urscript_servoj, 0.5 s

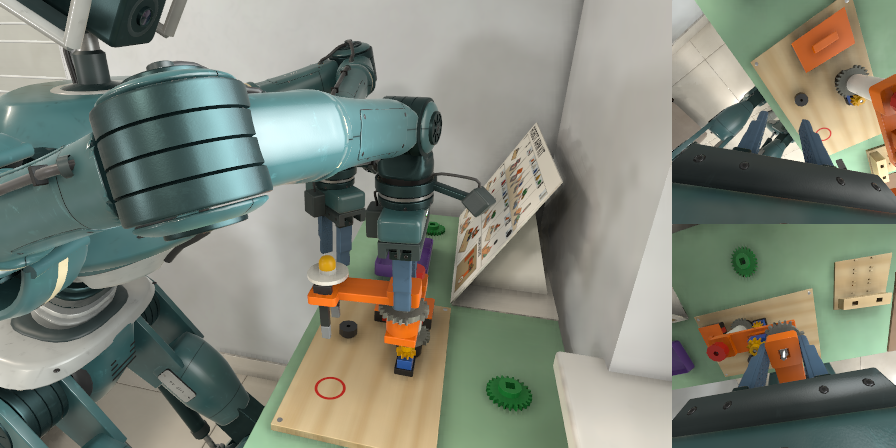R joints 113 15 -105 96 -71 79 -104, 435 -8 919, 5 1 -100, -1 -100 -1, 40. L joints 110 47 -105 136 100 -80 131, 300 149 873, 0 0 -100, 70 -71 0, 45. Torso joints 280. Base. Camera 483 -530 1253, -23 88 -42, 97 25 0
servoj([1.9797, 0.2665, -1.8303, 1.6679, -1.2365, 1.3792, -1.8066]) # right
rq_move(162) # right
servoj([1.9270, 0.8289, -1.8327, 2.3817, 1.7387, -1.4000, 2.2896]) # left
rq_move(152) # left
set_torso([0.280])
set_base([0.000, 0.000, 0.0000])

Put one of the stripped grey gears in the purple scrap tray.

servoj([1.9666, 0.2574, -1.8178, 1.6201, -1.1977, 1.4147, -1.8531]) # right
rq_move(187) # right
